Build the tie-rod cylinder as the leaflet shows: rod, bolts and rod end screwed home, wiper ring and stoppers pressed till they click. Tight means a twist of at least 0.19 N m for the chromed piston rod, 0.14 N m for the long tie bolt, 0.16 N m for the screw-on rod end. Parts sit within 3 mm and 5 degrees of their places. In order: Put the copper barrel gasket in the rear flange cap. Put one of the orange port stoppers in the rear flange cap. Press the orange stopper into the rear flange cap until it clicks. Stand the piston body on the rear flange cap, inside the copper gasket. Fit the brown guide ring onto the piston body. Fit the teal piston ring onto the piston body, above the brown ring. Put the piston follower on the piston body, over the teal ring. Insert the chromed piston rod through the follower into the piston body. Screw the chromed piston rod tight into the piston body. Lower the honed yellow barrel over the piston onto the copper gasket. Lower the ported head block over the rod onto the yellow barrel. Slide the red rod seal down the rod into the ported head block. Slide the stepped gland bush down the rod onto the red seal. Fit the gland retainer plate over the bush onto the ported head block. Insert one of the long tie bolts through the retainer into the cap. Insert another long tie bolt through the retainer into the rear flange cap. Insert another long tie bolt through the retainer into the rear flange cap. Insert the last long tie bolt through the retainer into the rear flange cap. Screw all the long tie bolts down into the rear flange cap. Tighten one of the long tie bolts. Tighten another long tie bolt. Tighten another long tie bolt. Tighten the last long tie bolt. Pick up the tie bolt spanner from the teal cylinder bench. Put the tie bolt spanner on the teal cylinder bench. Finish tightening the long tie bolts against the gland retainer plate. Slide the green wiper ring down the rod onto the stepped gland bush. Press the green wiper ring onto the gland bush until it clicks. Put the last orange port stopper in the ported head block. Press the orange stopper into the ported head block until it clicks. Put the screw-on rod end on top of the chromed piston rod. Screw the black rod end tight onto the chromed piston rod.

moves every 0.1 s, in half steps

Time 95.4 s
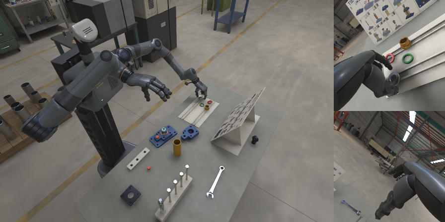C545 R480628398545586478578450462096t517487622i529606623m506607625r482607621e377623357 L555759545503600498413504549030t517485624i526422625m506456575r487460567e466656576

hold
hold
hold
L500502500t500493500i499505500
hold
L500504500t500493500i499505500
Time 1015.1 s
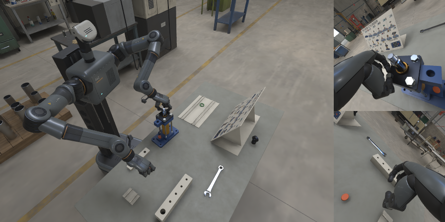C545 R455727366500600500591500460014t517526608i526567609m506544575r487541567e353638382 L480715465504600498400504501003t516467608i525439609m506456575r487460566e472632549

R502500502 L501512506t501495498i499508497m500500498r500500498
Lt502491496i499512495m500500497r500500497
Lt502490496i499512495
Lm500500497r500500497
Lm500500497r500500497
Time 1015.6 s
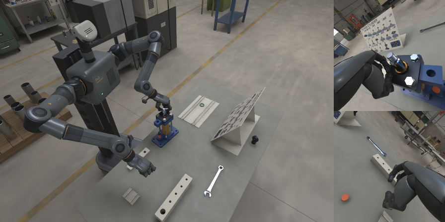C545 R456727366500600500591500460014t517526608i526567609m506544575r487541567e353638382 L481717465504600497400504500000t517464605i525444607m506456571r487460563e472633549

L497502505m500500497
R498498500 Lm500500497r500500497
Lm500500497
Lm500500497r500499497
Lm500500497
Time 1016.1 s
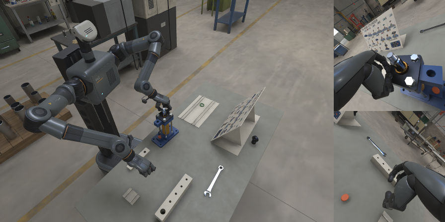C545 R456727366500600500591500460014t517526608i526567609m506544575r487541567e353638382 L481717465504600496400504500000t517464605i525444607m506456566r487459558e472633549

Lm500500497r500499498
Lt503489496i499512494m500499498r500499499
L497500505506502501500t503488495r500499499
L497500505506504501500t503487495i499513493m500499499r500499499
hold
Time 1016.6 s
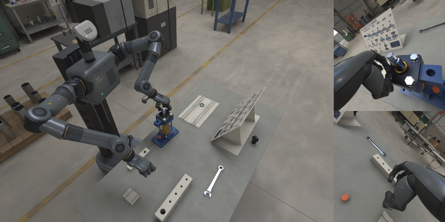C545 R456727366500600500591500460014t517526608i526567609m506544575r487541567e353638382 L481717465504600497400504502000t516464605i525445607m506455564r486458557e472633549

hold
L497500505504504499500
hold
L499500504504504499500
hold
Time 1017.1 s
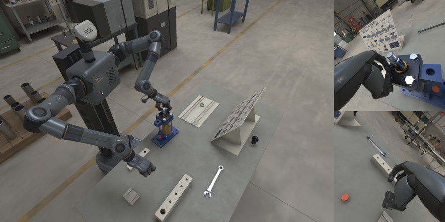C545 R456727366500600500591500460014t517526608i526567609m506544575r487541567e353638382 L481717465504600496400504504000t516463605i525444607m506455563r486457556e472633550

hold
L499500504504504499500
hold
L499500504506504501500
hold
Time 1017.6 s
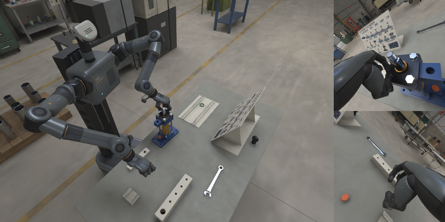C545 R456727366500600500591500460014t517526608i526567609m506544575r487541567e353638382 L481717465503600497400504506000t516464605i525444607m506455563r486457556e472633551

L499500504504500499500
hold
hold
L498502502504502499500
L498500502504504499500
L498500502502506500500
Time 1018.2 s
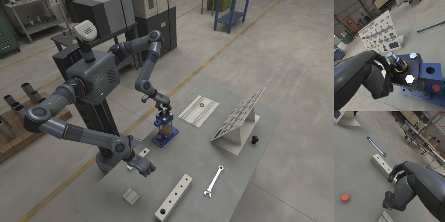C545 R456727366500600500591500460014t517526608i526567609m506544575r487541567e353638382 L481717465504600497400504506000t516463605i525444607m506455563r486457556e472633551

hold
L499500504504502499500
hold
hold
L498500502504504499500
L498500502504506499500
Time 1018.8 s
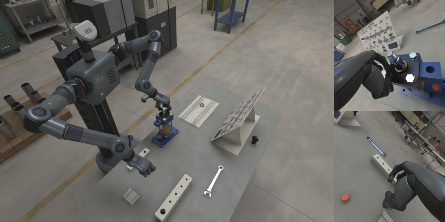C545 R456727366500600500591500460014t517526608i526567609m506544575r487541567e353638382 L481717465504600497400504509000t516463605i525444607m506455563r486457556e472633551

hold
hold
L498500500502504500500
L498500500502506500500
hold
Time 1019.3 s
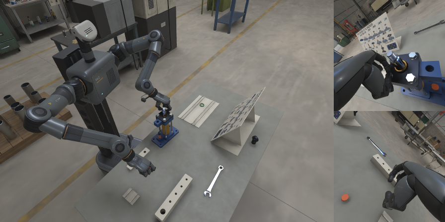C545 R456727366500600500591500460014t517526608i526567609m506544575r487541567e353638382 L481717465504600496401504511000t516464605i525444607m506455563r486457556e472633552

hold
L498500500504502499500
Lt503486495i499514493
L498500500504504499500t504486494i499514492
L498500502504506499500
Li499515492
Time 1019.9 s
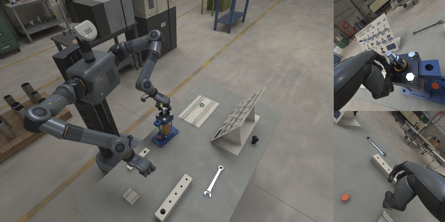C545 R456727366500600500591500460014t517526608i526567609m506544575r487541567e353638382 L481717465504600497401504513000t517464605i525444607m506455563r486457556e472633553

hold
hold
L498500500502504500500
L498500498502506500500t503485494
L498500498504506499500
hold
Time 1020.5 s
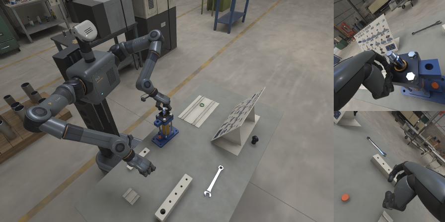C545 R456727366500600500591500460014t517526608i526567609m506544575r487541567e353638382 L481717465504600497401504516000t517464605i525444607m506455563r486457556e472633553

hold
L498502500502504500500
L498502500502506500500
hold
hold
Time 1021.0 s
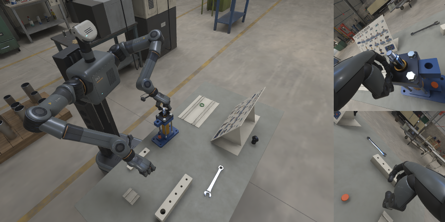C545 R456727366500600500591500460014t517526608i526567609m506544575r487541567e353638382 L481717465503600496402504517000t517464605i525444607m506455563r486457556e472633554

L498500498504506499500
hold
hold
L498502498502504500500
hold
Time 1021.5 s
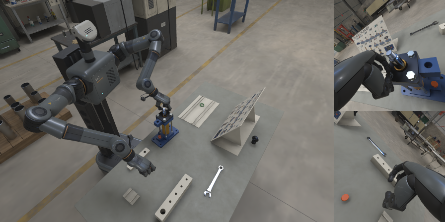C545 R456727366500600500591500460014t517526608i526567609m506544575r487541567e353638382 L481717465503600497402504520000t517464605i525444607m506455563r486457556e472633555

L498500498502506500500e497492496
hold
L498502498504506497500
hold
L498500498502502500500
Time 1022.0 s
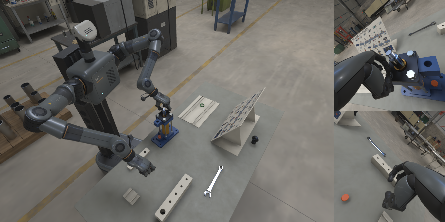C545 R456727366500600500591500460014t517526608i526567609m506544575r487541567e353638382 L481717465504600497403504522000t517464605i525444607m506455563r486457556e472632555

hold
hold
hold
hold
Lt503483492i499517490
Lt503482491i498518489
hold
hold
hold
L497502496502504500500
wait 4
L498500498504504499500
Lt504482492
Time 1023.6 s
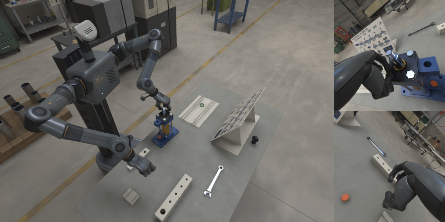C545 R456727366500600500591500460014t517526608i526567609m506544575r487541567e353638382 L481717465503600496403504522000t517464605i525444607m506455563r486457556e472633555

hold
hold
L496500499502498500500t502491497i500508496m500501503r500501502
L496498499502494500500t500502501i500498501m500501505r500501504
L498494498504492499500t500505501i501495501m500500506r500501505
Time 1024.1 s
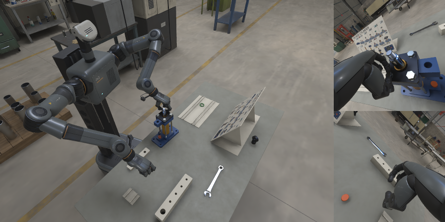C545 R456727366500600500591500460014t517526608i526567609m506544575r487541567e353638382 L481716465503600497402504519001t517466605i525441607m506456567r487458559e472633554

L498490498504490499500t500508503i501494501m500500505r500501505
L498484498t500505502i500495501m500501504r500501504
L498484500m500501504r500501504
L500482500500506500500m500500503
L502482502500512500500m500500503r500500502
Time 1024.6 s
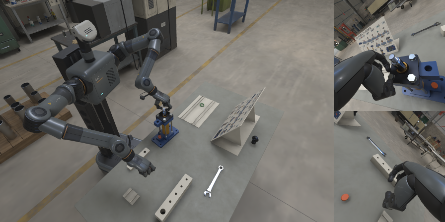C545 R456727366500600500591500460014t517526608i526567609m506544575r487541567e353638382 L481712465503600498402504518009t517472607i526436608m506456573r487460565e471631554

L506486501500514498500r500500502
R500500502 L508494498500514498500
L509498496502516500500
L511498496502518500500
L513496493500522500500e498496519
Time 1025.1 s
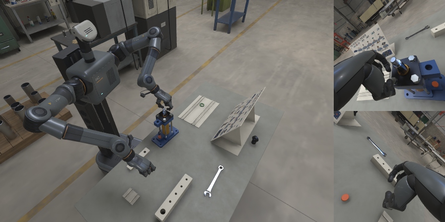C545 R456727366500600500591500460014t517526608i526567609m506544575r487541567e353638382 L483711464504600498406504533009t517472607i526436608m506457575r487460567e471630558

R498500500 L513496493498526500500e496494519
L513496491500528500500e498498519
L515498491500528500500e500504518
L514500489500530500500e499504516
L514500487500530500500
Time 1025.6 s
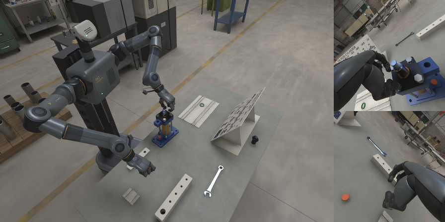C545 R456727366500600500591500460014t517526608i526567609m506544575r487541567e353638382 L487710462503600497418504558009t517472607i526436608m506457575r487460567e470630563

L514498487498530500500
L512500488498530500500
R500498500 L510502488500530500500
L509502486500530500500
L509502486498528500500
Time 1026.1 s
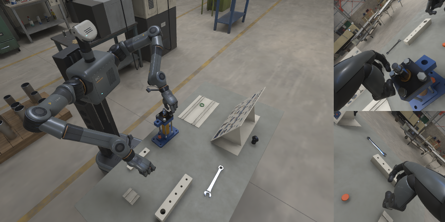C545 R456727366500600500591500460014t517526608i526567609m506544575r487541567e353638382 L490711458502600496438504578009t517472607i526436608m506457575r487460567e470631564

L508502486498524500500e499494494
R500500500 L506502489500522498500
L506502489500522498500
L504502489500518500500
L504502491500512500500
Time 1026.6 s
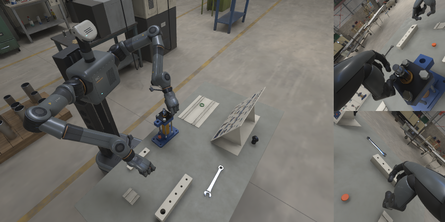C545 R456727366500600500591500460014t517526608i526567609m506544575r487541567e353638382 L492711454501600495454505589009t517472607i526436608m506457575r487460567e470629562

L501500496500508500500
hold
L500500500
hold
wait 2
L499506504498502500500
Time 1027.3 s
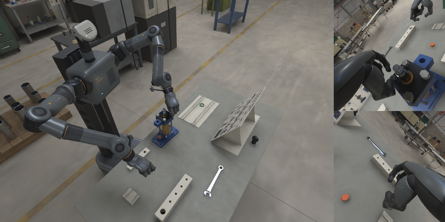C545 R456727366500600500591500460014t517526608i526567609m506544575r487541567e353638382 L492712454501600495457505590009t517472607i526436608m506457575r487460567e470629561

L499512506498504500500
L501514504498506500500
L500512502500506500500
L500512500500504500500
L500508498
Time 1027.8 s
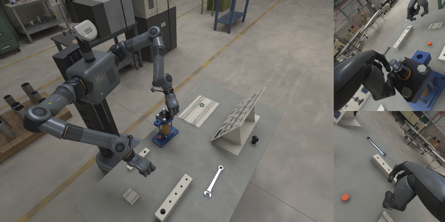C545 R456727366500600500591500460014t517526608i526567609m506544575r487541567e353638382 L492715455501600494461506592009t517472607i526436608m506457575r487460567e471631562

L498506498
L498504500
hold
hold
hold
L502500500t500497500i499503500
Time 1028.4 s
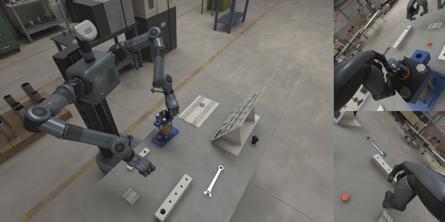C545 R456727366500600500591500460014t517526608i526567609m506544575r487541567e353638382 L492716455501600494461506592009t517472607i526436608m506457575r487460567e471632562

L502502502502502500500t500495500i499504500
Li499504500
L500504500i499505500
L500506500
L502510502t501503500i500505500
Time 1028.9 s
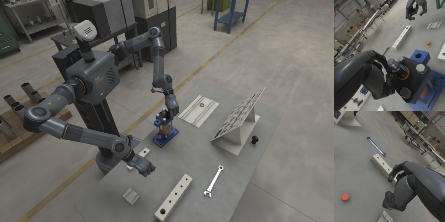C545 R456727366500600500591500460014t517526608i526567609m506544575r487541567e353638382 L491716454501600495462505592004t516469607i525440609m506457575r487460567e471632561

Lt501499500i500502499
Lt502494498i500506497m500500498r500500498
Lt502489496i500509495m500500497r500500497
R502500502 L503508506i499510495
L505506503500498500500m500500497r500500497
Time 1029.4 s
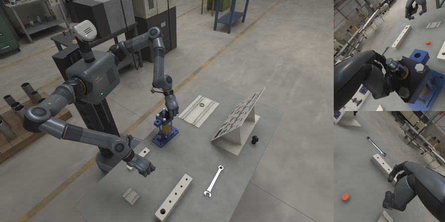C545 R455727366500600500591500459014t517526608i526567609m506544575r487541567e353638382 L491717454500600495462505592000t517465604i525443606m506456572r487460564e471632561

Lt501494499i499507498m500500497r500500497
Lm500500497r500500497
Li499507498m500500497r500500497
Lt502493499m500500497r500500497
Li499508497m500500497
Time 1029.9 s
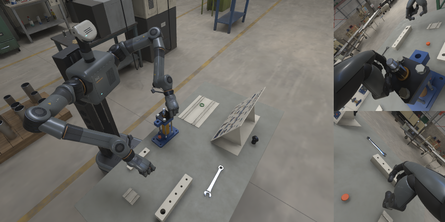C545 R456727366500600500591500460014t517526608i526567609m506544575r487541567e353638382 L491717454499600495461505592000t517464605i525444607m506456567r487460559e471632561

Lm500500497r500499498
L505504505501502496500t502493498i499508497r500499498
R500500500 L507504503m500499498
L507504503501502496500r500499499
L507504503501504496500m500499499
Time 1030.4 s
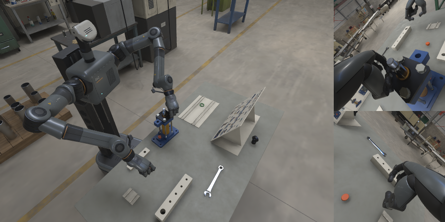C545 R456727366500600500591500460014t517526608i526567609m506544575r487541567e353638382 L491717454499600494463505593000t517464605i525444607m506455564r487458557e471632561

Lr500498499
L505504505502502498500
hold
hold
hold
hold
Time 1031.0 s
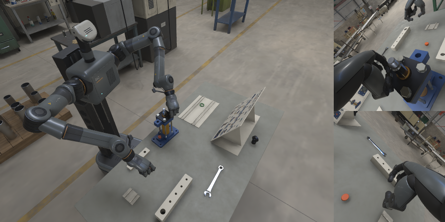C545 R456727366500600500591500460014t517526608i526567609m506544575r487541567e353638382 L492717454498600494464505593000t517464605i525444607m506455564r486457556e471631560

L503504504503504495500t502491497i499510495
Lt503488495i499513493
L503502504501504494500t503487495
L503502504
hold
Li499513493
